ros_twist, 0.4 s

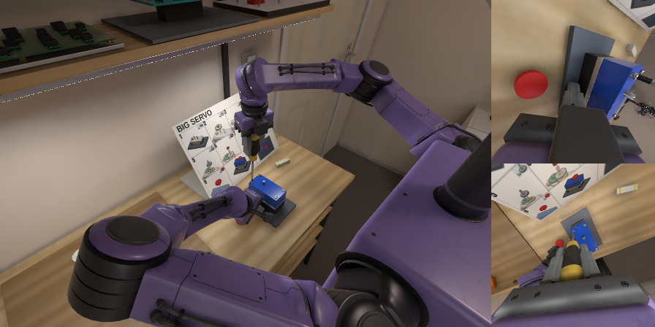R 479 23 1099, 0 0 -100, -22 -98 0, 30. L 418 46 889, 7 -63 -77, 8 -77 64, 0. Base. Camera 108 388 1523, 54 -49 -68, -67 -75 1

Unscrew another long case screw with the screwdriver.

right_twist: {linear: {x: -0.002, y: -0.003, z: 0.000}, angular: {x: 0.03, y: 0.01, z: 2.14}}
right_gripper: {position: 0.020}
left_twist: {linear: {x: 0.000, y: 0.000, z: 0.000}, angular: {x: 0.00, y: 0.00, z: 0.00}}
left_gripper: {position: 0.000}
cmd_vel: {linear: {x: 0.000, y: 0.000}, angular: {z: 0.000}}
